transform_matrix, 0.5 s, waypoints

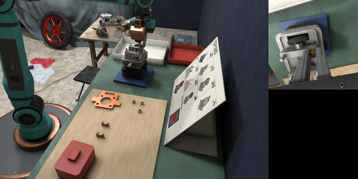R 674 71 961, 0 0 -100, 93 -37 0, 12. Camera 543 -861 1442, 8 77 -63, 100 -10 0
matrix: 0.366 0.931 0.000 0.674 0.931 -0.366 -0.001 0.071 -0.001 0.000 -1.000 0.961; gripper: 0.012

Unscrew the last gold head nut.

matrix: -0.757 0.654 -0.002 0.674 0.654 0.757 -0.002 0.071 0.000 -0.002 -1.000 0.960; gripper: 0.006
